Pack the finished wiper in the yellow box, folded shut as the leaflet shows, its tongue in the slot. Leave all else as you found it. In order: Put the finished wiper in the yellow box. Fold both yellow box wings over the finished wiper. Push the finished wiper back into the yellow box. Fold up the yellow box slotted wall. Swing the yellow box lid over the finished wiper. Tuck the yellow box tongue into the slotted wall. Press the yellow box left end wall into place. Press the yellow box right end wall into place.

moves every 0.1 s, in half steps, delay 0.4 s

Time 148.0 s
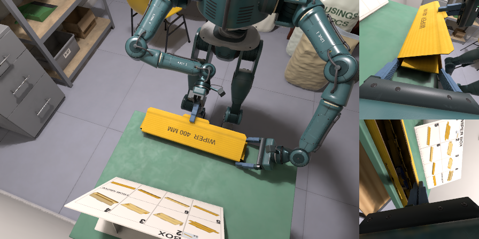C561 R504698359470534411489406468001e449661423 L552715334418550527531499595097e619636369

R503512503
R502514505
R502514505 L500500500500500500495
R504512506 L499500502
R504510506e503500497
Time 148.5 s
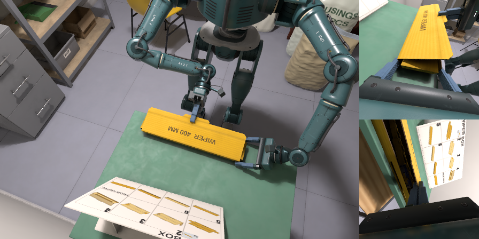C561 R504701360470533411489406468001e449663424 L551715334418550527531499595097e619636369

R504512506
R504510506 L502500501500500500497
R504508506 L502500501
R502508505 L501502503500500500496
R504508506
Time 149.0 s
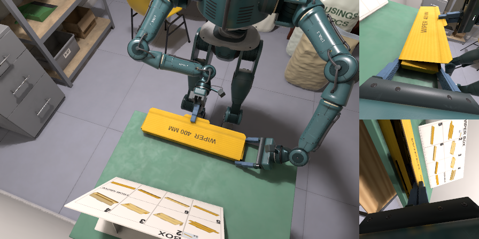C561 R504704361470533411489406468001e450664424 L551714335418550527531499595092e619635369

R502506505 L501502503
hold
L501502503500500500497
L500502500500500500496
hold
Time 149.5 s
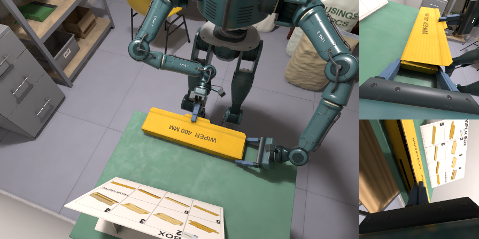C561 R505705363470533410489406468001e450665424 L551714335417550527530499595086e619635369

hold
R500500500500500500500 L500500500
hold
L500500500500500500504
hold
hold
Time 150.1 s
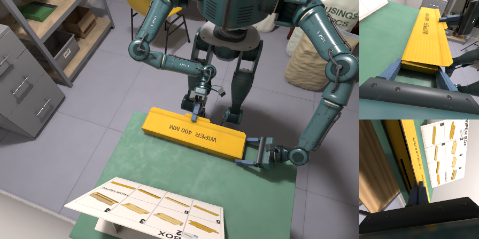C561 R505705363471533410489406468001e450665424 L551714335417549527530499595084e620635369

L499500497500500500497
hold
R500502500 L499500497500500500495
R498504499504500500500 L498500499
R499506497
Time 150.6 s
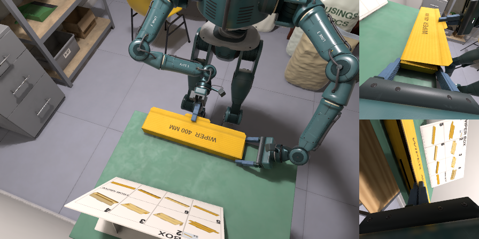C561 R505705363470533410490406469001e451665424 L551715335417549527530499595088e620635369

hold
L498500499
R500504500 L498500499500502500500
R500506500503500499514
R502508501505500498509
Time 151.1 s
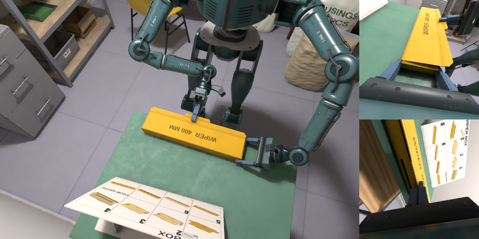C561 R505706363470534411489406468001e451665424 L551715335417550527530499595084e620635369

R500512500512500497518
R500514500522500495500
R498514499531500490519
R498514499534500487500
R496512498536502488511
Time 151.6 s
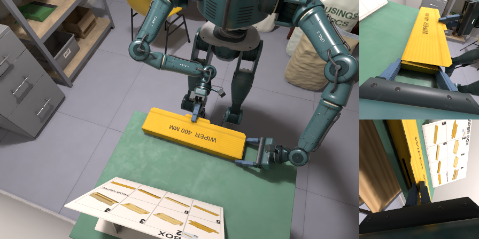C561 R505707363470535411489407466011e451666424 L551715335418550527531499595084e619636369

R498510499536500488500
R501506498536500488508e493478492 L499500502
R500504500536500488500
R502500501536500488505
R501500503536500488500
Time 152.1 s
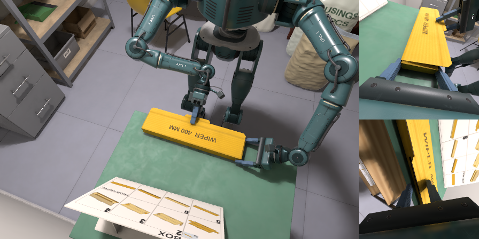C561 R505710364474560424481420443041e448663425 L551715335418550527531499595084e619636369

R501498503536500488500
R500496504536500488500
R500494504536500488500
R501492503536500488500
R501492503536500488500
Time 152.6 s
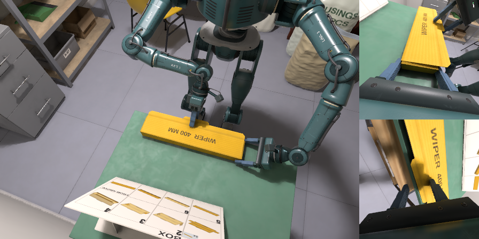C561 R505711364482583448474445421054e447658423 L551715335417550527530499595084e619635369

R501492503536500488500
R501492503536500488500
R502492501534500489500
R501494498529500489500
R501494498526500492500
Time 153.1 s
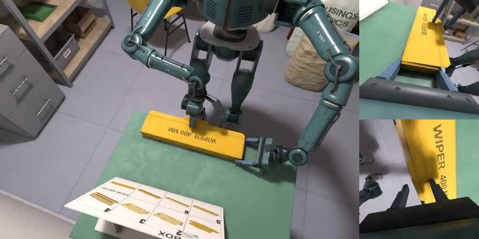C561 R506709365492597478470477408054e448655420 L551715335417550527531499595084e619635369

R500498500518500495500
R500500500508500497500
hold
hold
R500502500499500502492
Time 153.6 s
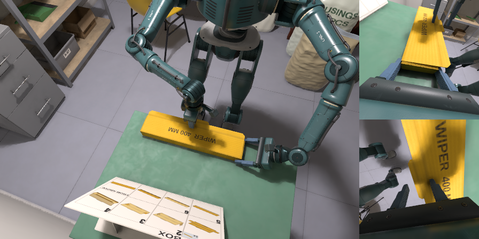C561 R506707365502600507469507405054e453654416 L551715335417550527531499595084e619635369

R497502497502496505500
R495502496504492506488
R494502493502494505500
R496504494501498503495
R497504492
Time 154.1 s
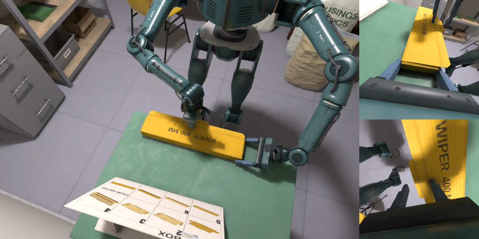C561 R506707365503599510469511405050e454653416 L551715335417550527531499595084e619635369

R499504493
R498504495
hold
hold
R498504499
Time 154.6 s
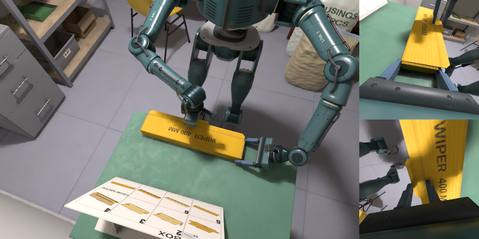C561 R505707364499599512472511405033e457653414 L551715335418550527531499595084e619636369

hold
R498506499
hold
R498506499
R498508499
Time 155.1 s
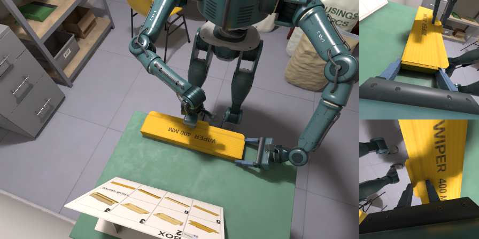C561 R505708363499599512472511405033e457653414 L551715335417550527531499595084e619635369

hold
R500500500 L500500500500500500500
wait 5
R498504499496500500500
R498506499490500502500
R498508499485500504500
R498508499482500505500
R497510501481500507500
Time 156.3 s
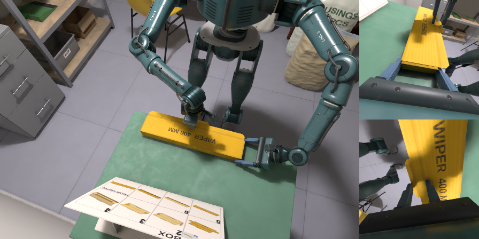C561 R505708363499599512472511405033e457653414 L551715335417550527531499595084e619635369

R497510501480500506500
R498510499477500507500
R498510499474500508500
R500510500474500508500
R500510500472500507500
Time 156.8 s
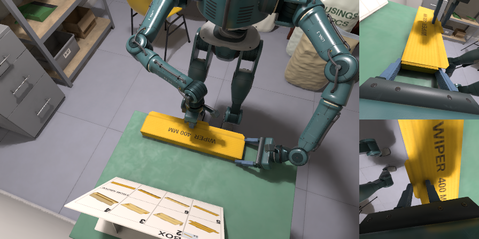C561 R505708363495600498472497404033e453654416 L551715335417550527530500595084e619635369

R500510500472500507500
R498510499474500508500
R498510499474500508500
R498512499474500508500
R498510499477500507500
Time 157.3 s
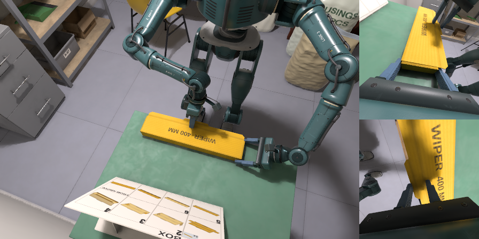C561 R505710363489596475473473408034e449655419 L551715335417550526530500595084e619635369

R498510499481500507500
R498508499487500505500
R498508499489500504500
hold
hold
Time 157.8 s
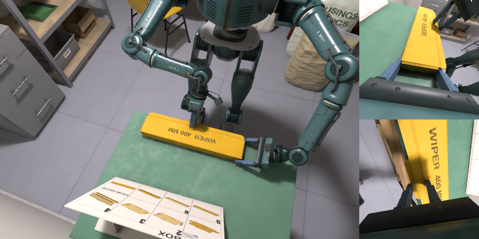C561 R505710363483586453476450417033e447658422 L551715335417550526530500595084e619635369

hold
R498504499499502502500
R497504497497502501496
R498504495492500503500
R496504494488500503492
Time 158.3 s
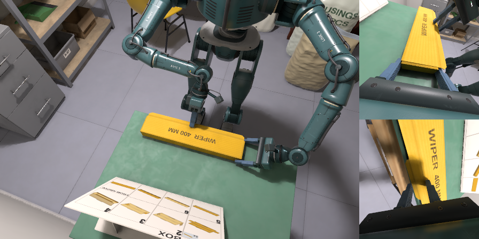C561 R505711363481582446477442421034e447659423 L551715335417550526530500595084e619635369

R496504494485500504500e500500500
R496504494484500506495
R496502494481500507500
R498504495481500507500
R498502495487500505500
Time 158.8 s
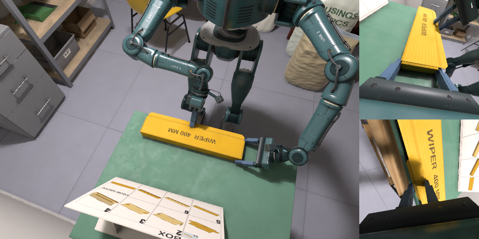C561 R505711362479578441478438425026e447660423 L551715335417550526530500595084e619635369

hold
hold
R498502499500500500496
hold
hold
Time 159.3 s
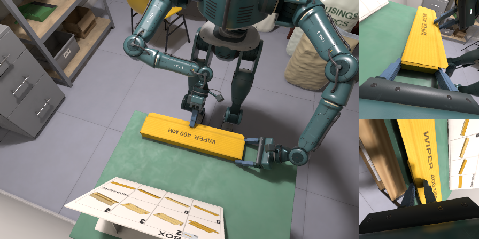C561 R504710361476567430482426436022e448661424 L551715335417550526530500595084e619635369

R500504500
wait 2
R498504499495500502500
R497502497487500505494
R498500495482500505500
R499502497482500505495
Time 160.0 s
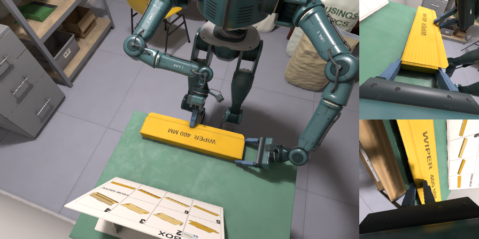C561 R504710361476566429482425436019e447661424 L551715335417550526530500595084e619635369

R499500497485500504500
R499500497488500503496
R497500497492500503500
R497502497495500502500
hold
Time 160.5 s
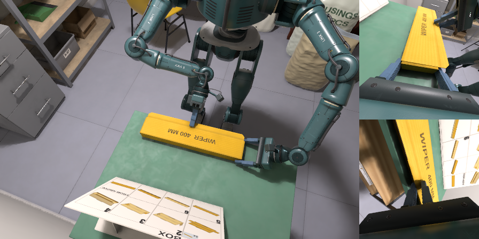C561 R504710360474557422484418446012e448663424 L551715335417550526530500595084e619635369

hold
hold
hold
hold
hold
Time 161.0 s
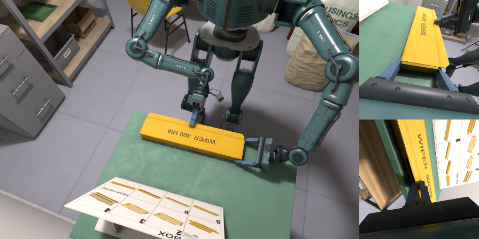C561 R503709359473550418486413452008e448664425 L551715335417550526530500595084e619635369

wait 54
R501500498
R501498498
hold
hold
hold
R501502498500502500506
R501504498500500500513
R500506500
R499508502502500501508
R501508503
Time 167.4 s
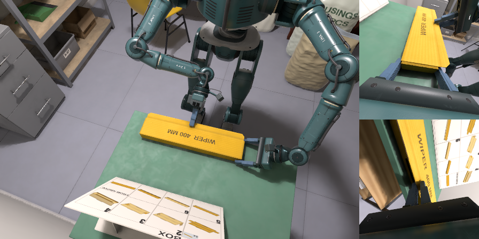C561 R503709359472550418486413452008e448664425 L551715335417550526530500595084e619635369

R501506503
R501508503
R501508503
R501506503
hold
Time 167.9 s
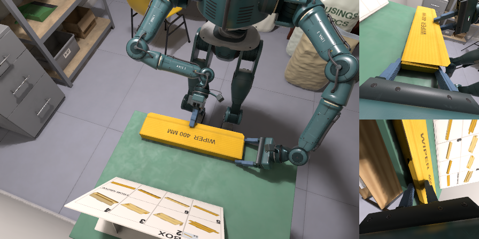C561 R504710360472550418487413452028e449664425 L551715335417550526530500595084e619635369

hold
hold
R500498500503500499500
R499494497504500500493
R498492495
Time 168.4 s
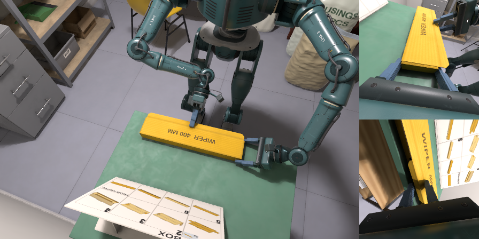C561 R504711360472550418487413452028e449665425 L551715335417550527530500595084e619635369

R498492495500500500487
R498492495
R497494497497500501500
R497494497
R497498497
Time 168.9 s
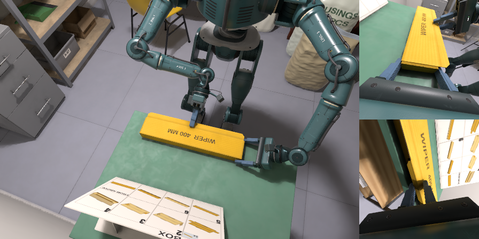C561 R504710360472551419486414450019e449664425 L551715335417550527531500595084e619635369

hold
hold
R499502497500500500492
R499502497500500500492
R498502499502500501492
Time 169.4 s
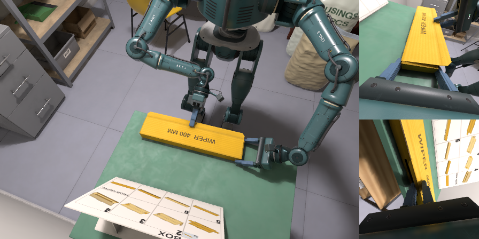C561 R503708359472550418487413452015e449664425 L551715335417550526530500595084e619635369

hold
hold
hold
hold
hold
hold
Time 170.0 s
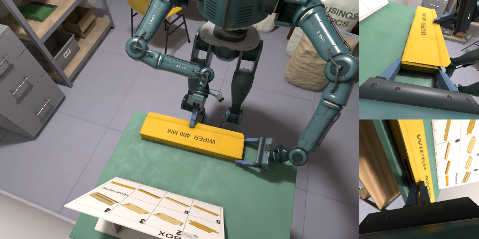C561 R503708359472550418487413452007e449664425 L551715335417550526530500595084e619635369

hold
hold
hold
R500502500
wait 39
R500502500493500501497e503498497
R500502500486500502500
R500502500482500505500
R499502502485500504500
R499502502490500502500
hold
R500502500502500501490
hold
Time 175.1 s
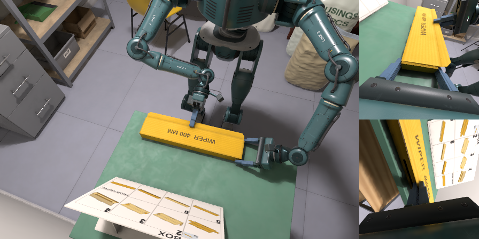C561 R503708359471541414489409460003e450664424 L551715335417550527530500595084e619635369

R500502500503502499514
R499502502503502499504
R500500500500500500500
hold
hold
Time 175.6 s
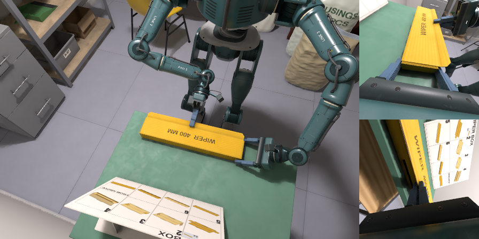C561 R503708359471537412491407464002e450665425 L551715335417550527530500595084e619635369

hold
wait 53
R500502500504500500508
R500502500507500499516
R500504500510502498500
R500506500512502497511
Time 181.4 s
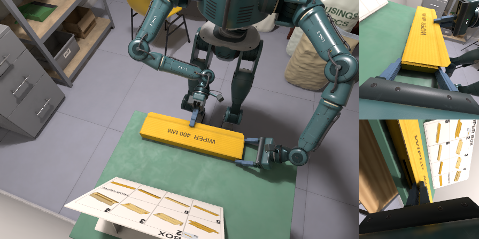C561 R503708359470537412490407465005e450665425 L551715335417550527531500595084e619635369

R499508502517500497500
R501508503518500495504
R500508504518500495500
R502508505518500495500
R502506505518500495500
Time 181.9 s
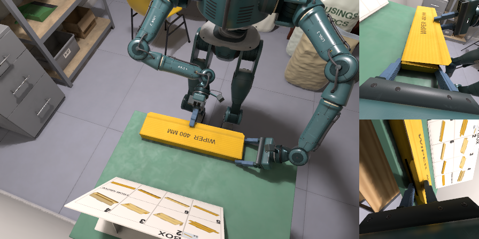C561 R503709359470543415489410458029e450665425 L551715335417550526530500595084e619635369

R502504505515500496500
R501502503510500498500
hold
hold
hold
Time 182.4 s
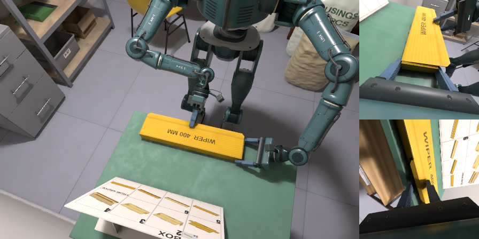C561 R504711360473557423485418445033e449663425 L551715335417550526530500595084e619635369

R504500500
R508502502500500500503
R512502503
R511504505
R512502503
R512504503500500500504
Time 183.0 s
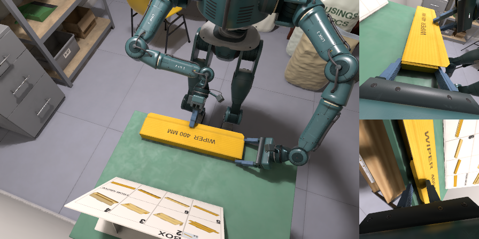C561 R504711361473561425485421441033e449663424 L551715335417550527530500595084e619635369

R514502504
R513504506
R511504505
R512504503500498500504
R512504503
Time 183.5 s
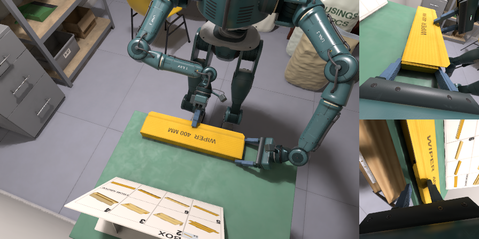C561 R507712362473560425484420441041e451664424 L551715335418550527531500595084e619635369

R512504503e510498493
R511504505
R510504502
R510506502
R505506503
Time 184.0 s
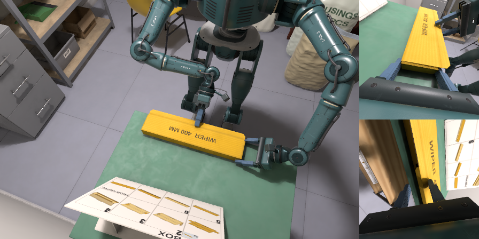C561 R510712363474560425485420442045e453666423 L551715335418550527531500595084e619635369

R504508502
R499510502
R500512500
R500514500
R498516499
